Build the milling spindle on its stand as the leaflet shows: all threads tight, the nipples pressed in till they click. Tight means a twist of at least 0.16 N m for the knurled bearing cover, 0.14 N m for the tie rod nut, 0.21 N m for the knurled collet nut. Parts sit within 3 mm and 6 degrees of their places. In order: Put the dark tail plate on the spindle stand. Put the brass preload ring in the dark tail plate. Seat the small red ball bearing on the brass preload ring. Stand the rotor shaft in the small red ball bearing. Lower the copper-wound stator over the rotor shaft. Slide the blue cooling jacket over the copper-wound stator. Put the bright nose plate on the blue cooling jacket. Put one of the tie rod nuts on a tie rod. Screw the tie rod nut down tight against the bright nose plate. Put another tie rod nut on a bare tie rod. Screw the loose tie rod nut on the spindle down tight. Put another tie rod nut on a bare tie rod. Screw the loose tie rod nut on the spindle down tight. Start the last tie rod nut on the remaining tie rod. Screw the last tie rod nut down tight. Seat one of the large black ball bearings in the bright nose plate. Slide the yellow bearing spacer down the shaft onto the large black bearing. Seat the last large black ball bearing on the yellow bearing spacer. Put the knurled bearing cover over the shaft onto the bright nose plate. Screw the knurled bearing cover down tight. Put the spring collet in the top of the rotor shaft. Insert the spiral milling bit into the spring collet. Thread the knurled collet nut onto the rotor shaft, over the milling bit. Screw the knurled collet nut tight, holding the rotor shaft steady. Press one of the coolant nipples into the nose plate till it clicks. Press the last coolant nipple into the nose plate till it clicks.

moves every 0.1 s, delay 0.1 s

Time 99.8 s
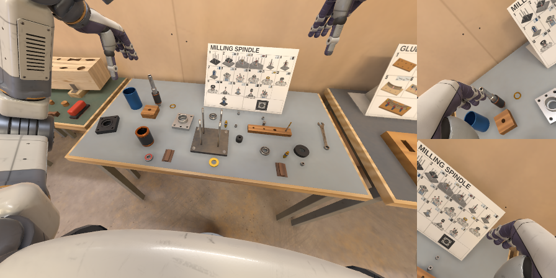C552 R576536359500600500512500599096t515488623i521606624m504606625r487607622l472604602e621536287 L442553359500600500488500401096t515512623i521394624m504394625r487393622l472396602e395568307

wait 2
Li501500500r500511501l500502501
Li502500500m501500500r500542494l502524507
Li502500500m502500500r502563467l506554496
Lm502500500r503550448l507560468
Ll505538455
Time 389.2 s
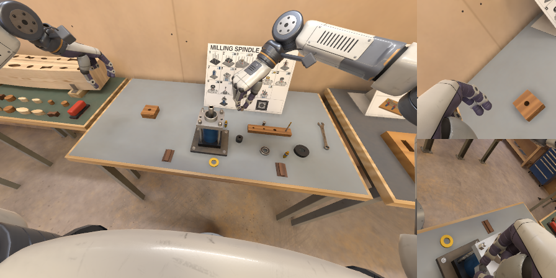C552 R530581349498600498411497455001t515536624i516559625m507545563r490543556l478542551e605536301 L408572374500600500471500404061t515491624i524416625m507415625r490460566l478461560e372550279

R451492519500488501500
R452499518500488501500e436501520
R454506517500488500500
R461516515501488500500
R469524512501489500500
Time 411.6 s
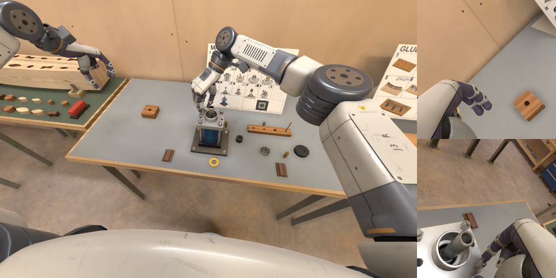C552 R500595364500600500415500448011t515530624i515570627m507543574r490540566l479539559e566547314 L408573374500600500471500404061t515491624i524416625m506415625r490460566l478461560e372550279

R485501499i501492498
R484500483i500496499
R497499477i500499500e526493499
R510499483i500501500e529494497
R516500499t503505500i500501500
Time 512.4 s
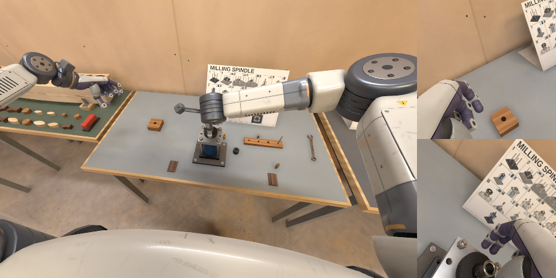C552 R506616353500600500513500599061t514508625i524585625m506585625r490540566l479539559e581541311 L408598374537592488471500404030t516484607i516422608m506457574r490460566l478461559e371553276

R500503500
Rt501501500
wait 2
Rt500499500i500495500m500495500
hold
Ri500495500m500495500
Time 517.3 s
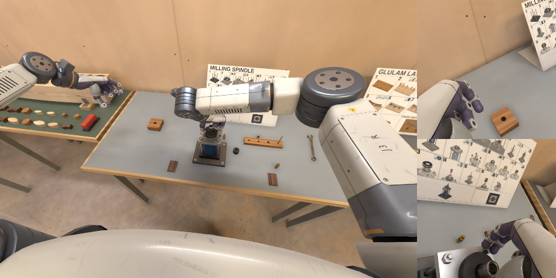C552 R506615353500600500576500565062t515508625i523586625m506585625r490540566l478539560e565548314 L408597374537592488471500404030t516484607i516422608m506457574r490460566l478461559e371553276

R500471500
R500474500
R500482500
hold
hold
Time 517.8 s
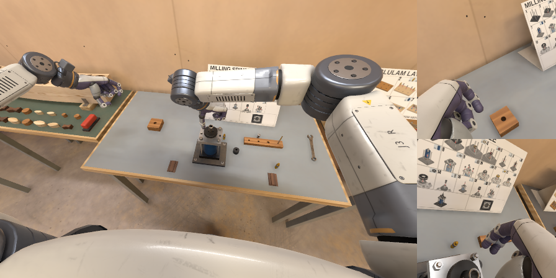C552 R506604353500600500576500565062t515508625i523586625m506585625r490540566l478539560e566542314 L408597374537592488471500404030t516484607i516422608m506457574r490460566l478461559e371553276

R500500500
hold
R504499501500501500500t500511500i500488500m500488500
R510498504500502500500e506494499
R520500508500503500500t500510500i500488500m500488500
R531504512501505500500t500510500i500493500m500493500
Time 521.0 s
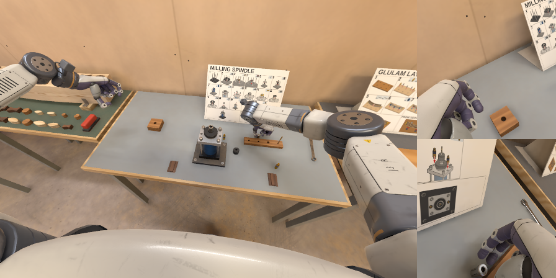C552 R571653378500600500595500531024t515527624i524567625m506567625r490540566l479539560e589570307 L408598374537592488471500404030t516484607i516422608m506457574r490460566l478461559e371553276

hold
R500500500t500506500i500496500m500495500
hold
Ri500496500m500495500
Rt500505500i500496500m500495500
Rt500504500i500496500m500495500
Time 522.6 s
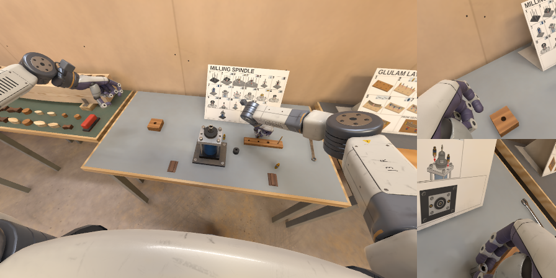C552 R571653378500600500595500531007t515536625i523558625m506559626r490540562l479539557e589570307 L408598374537592488471500404030t516484607i516422608m506457574r490460566l478461559e371553276

R500479500e505485502
R500475500t499508498r500501498l500501498
R500479500
R500486500
R500493500r500501499l500501499
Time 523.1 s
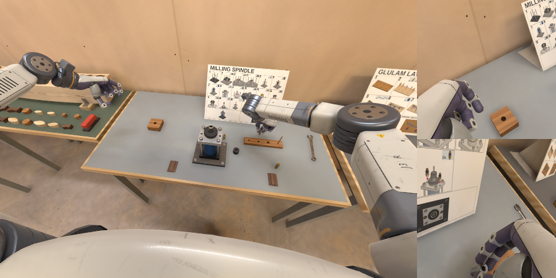C552 R571644378500600500595500531007t515536625i524558625m506558626r490541559l479540554e592563308 L408598374537592488471500404030t516484607i516422608m506457574r490460566l478461559e371553276

hold
hold
R496494499500498500500
R492487497500494499500
R485478494500489499500
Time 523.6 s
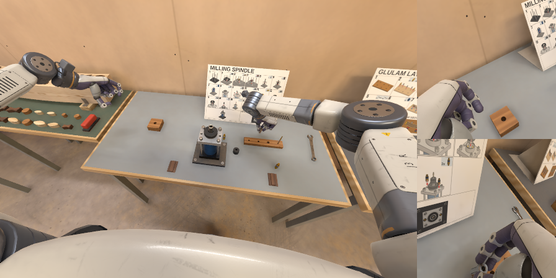C552 R570641377500600500594500533007t515536625i524558625m506558626r490542558l478541553e593562307 L408598374537592488471500404030t516484607i516422608m506457574r490460566l478461559e371553276

R478472491500486500500
R471468489500483500500e508476498
R467469488500482500500e503475500
R465471487500482499500t499509497m500494497r499501499l500500499
R464472486500482500500m500493497
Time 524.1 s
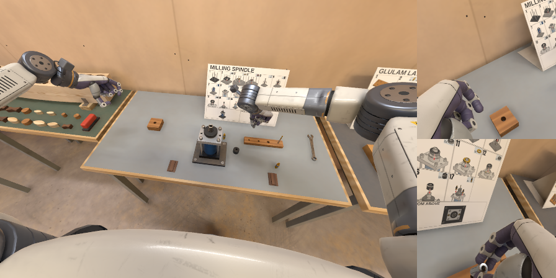C552 R557626372501600500582499558007t515536625i524558625m506558626r490542558l478541553e597552307 L408597374537592488471500404030t516484607i516422608m506457574r490460566l478461559e371553276

R462473485500482500500r500501498
R463474486500482500500t499510497i499497499l500500499
R462475486500482500500e493484502
R461476486500482500500e491481502
R460477485500482500500
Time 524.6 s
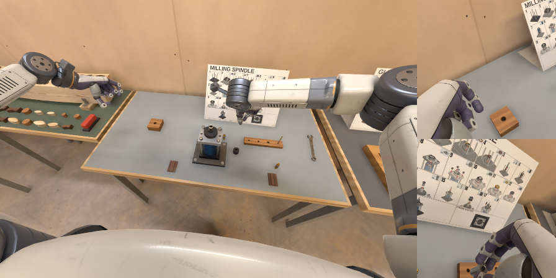C552 R537612364501600501558498581007t515536625i524558625m506558626r490543556l478541551e595544307 L408598374537592488471500404030t516484607i516422608m506457574r490460566l478461559e371553276

R460478484501482500500
R460478484501481500500
R460481485500482500500
R462486486500483500500e484491504
R465492487500484500500e484494504
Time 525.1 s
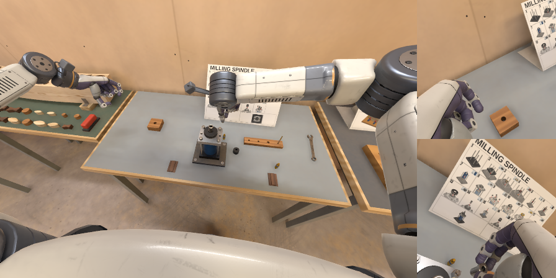C552 R516601356501600503529497596007t515536625i524558625m506558626r490543556l478541551e588537309 L408597374537592488471500404030t516484607i516422608m506457574r490460566l478461559e371553276

R473498489500488500500e489497503
R482502493500492500500
R492502497500496501500
R498501499500498501500
hold
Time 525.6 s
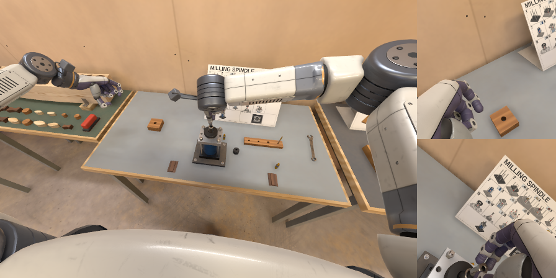C552 R506601352501600503513497599007t515536625i524558625m506558626r490543556l478541551e583535310 L408598374537592488471500404030t516484607i516422608m506457574r490460566l478461559e371553276

hold
R500502500499500499500
R500504500498500498500
R500507500
R500508500499501499500
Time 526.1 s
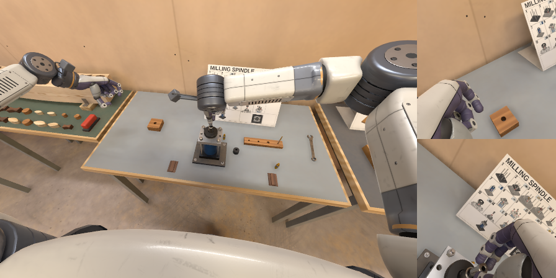C552 R506602352502600502512498599007t515536625i524558625m506558626r490543556l478541551e583536310 L408598374537592488471500404030t516484607i516422608m506457574r490460566l478461559e371553276

R500509500
R500509500t498510497m500492497
R500509500
R500508500
R500505500
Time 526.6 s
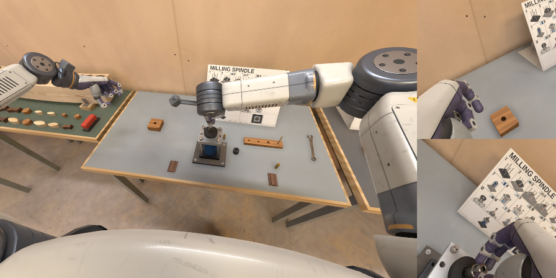C552 R506606352503600501513499599007t514536625i523558625m506558626r490543556l478541551e582538311 L408598374537592488471500404030t516484607i516422608m506457574r490460566l478461559e371553276

Rm499492496
hold
hold
Rt500505499i500499500m500496499
Rt499500500i500501500m501500500
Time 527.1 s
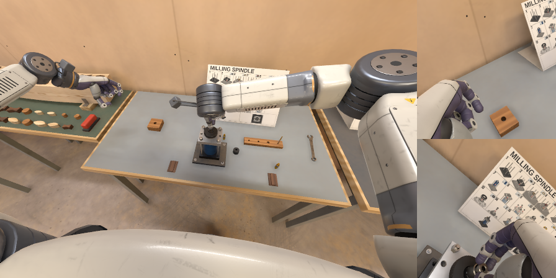C552 R506607352503600501513499599007t514536625i523558625m506558626r490543556l478541551e581539311 L408598374537592488471500404030t516484607i516422608m506457574r490460566l478461559e371553276

Rt500498500i500502500m501502500
Rt500496500i500504500m500504500
Rt501492499i500509500m500508499r500499502l500500501
Rr500499504l501498503
Rt501496500i500503501m500504500l501498505
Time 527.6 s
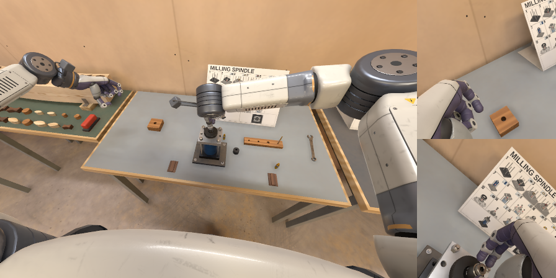C552 R506607352503600501513498599020t514529625i524565625m506564625r490542557l478541552e581539311 L408598374537592488471500404030t516484607i516422608m506457574r490460566l478461559e371553276

Rt501500500r500499506l500499503
Rt500501500m500499500l500500502
Rr500499505l500500502
Rr500500502
Rr500500502
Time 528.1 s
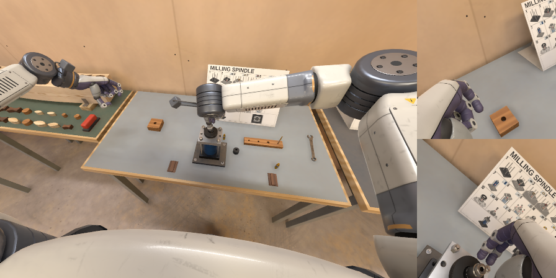C552 R506607352503600501513498599023t515528624i524566626m506566625r490540565l478539557e581539311 L408598374537592488471500404030t516484607i516422608m506457574r490460566l478461559e371553276

R500499500l501500502
R500497500
R500491500
R500485500l500500501
R500482500e502486497
R500483500e501486497
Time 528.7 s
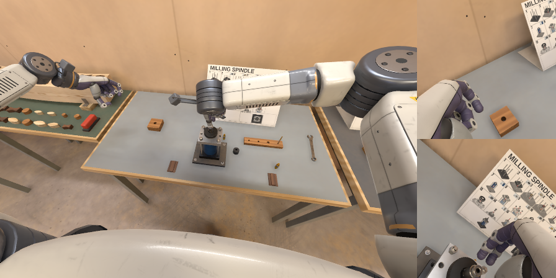C552 R506604352503600501513499599023t515528624i524566626m506566625r490541566l479539559e582537311 L408598374537592488471500404030t516484607i516422608m506457574r490460566l478461559e371553276

R500488499e501492498
hold
hold
hold
Rt500499500i500502500
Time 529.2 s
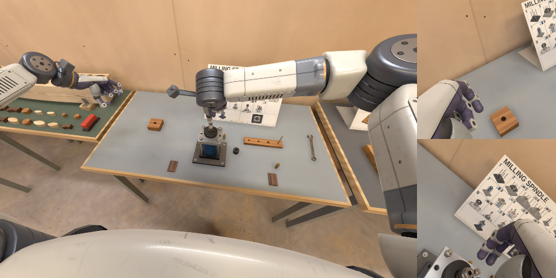C552 R506598352503600501513498599023t515528624i524566626m506566625r490541566l479539559e582533310 L408597374537592488471500404030t516484607i516422608m506457574r490460566l478461559e371553276

Rt500491502i499512502m499492494
Rt500477502i497526502m499479476
Rt500467500i496533499m500478459
Rt500470497i493526496m501489464
Ri494514496m501499477
Rm500500489
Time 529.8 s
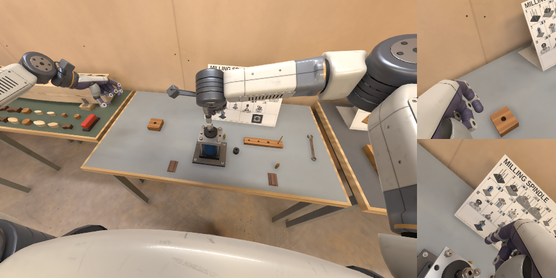C552 R506598352503600501513498599060t515496625i519600626m506543586r490541566l479539559e582533310 L408597374537592488471500404030t516484607i516422608m506457574r490460566l478461559e371553276

Rm500500495
Rm500500497
hold
R501499501500499500500t500510501i500495501
R506498501500497500500t500517501i500488501
R513496502500494500500t500515501i500488501
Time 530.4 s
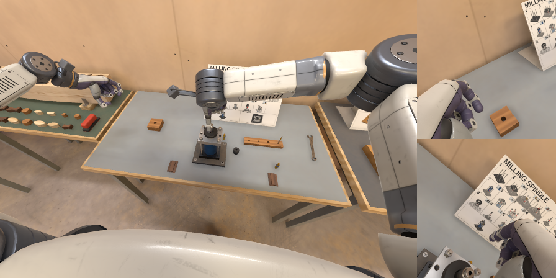C552 R506598352503600501512499599068t515490624i515603625m506544574r490541566l479539559e582533310 L408597374537592488471500404030t516484607i516422608m506457574r490460566l478461559e371553276

R524497504500490500500t500513500i500491499
R533500505500487500500t500514500i500490499
R540506505499485501500t500514500i500488500
R543510506499484501500t500512500i500487500e546507477
R544513507500483500500t500509500i500487500e545508474
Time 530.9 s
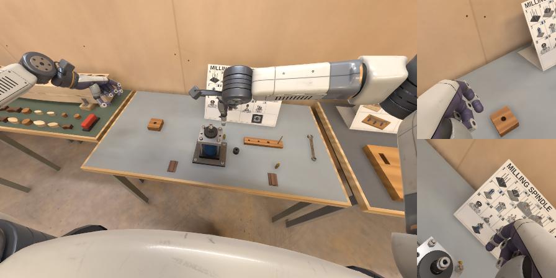C552 R519598354502600501493499600033t515515624i515583625m506544574r490541566l479539559e599535304 L408597374537592488471500404030t516484607i516422608m506457574r490460566l478461559e371553276

R544513506500483500500t500508500i500488500e543510472
R543515506500483501500t500508500i500489500e538511472
R543516506500483501500t500502499i500496499
R543517506500483500500t502514496i502485496m500500498r500500498l500500498
R542517506500483500500t500502499i500497499m500501500r500499500l500499500
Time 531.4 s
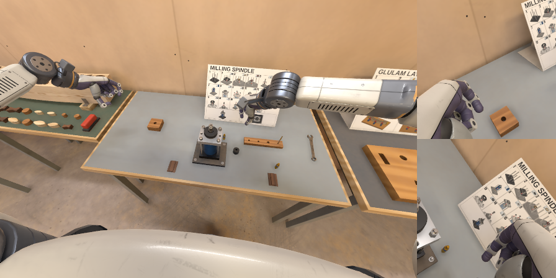C552 R542606357501600501463499593012t515527624i515566625m506543574r490541566l479539559e619540290 L408598374537592488471500404030t516484607i516422608m506457574r490460566l478461559e371553276

R541518507500483500500t501513497i501487497m500500498r500500498l500500499
R541519506499483500500t499496502i499504502m500500501r500500501l500500501
R542519506499483500500t500504499i500496499m500499500r500500499l501500500
R541520506500482501500t500494502i499507502m500500502r500500501l501500501
R541521506500482500500m500500501l500500501
